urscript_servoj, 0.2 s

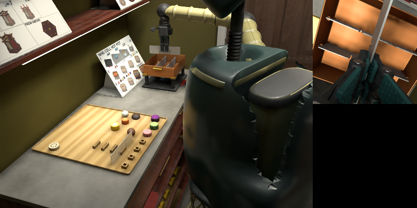R joints 107 52 76 74 -79 -93 -11, 865 -462 234, -1 1 -100, 54 -84 -1, 2. Torso joints 654. Base. Camera -477 794 828, 66 -58 -47, -67 -74 -3
servoj([1.8745, 0.8994, 1.3217, 1.2976, -1.3774, -1.6182, -0.1951])
rq_move(251)
set_torso([0.654])
set_base([0.000, 0.000, 0.0000])

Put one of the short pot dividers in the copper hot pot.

servoj([1.8598, 0.8857, 1.3022, 1.2018, -1.3804, -1.5954, -0.2103])
rq_move(255)
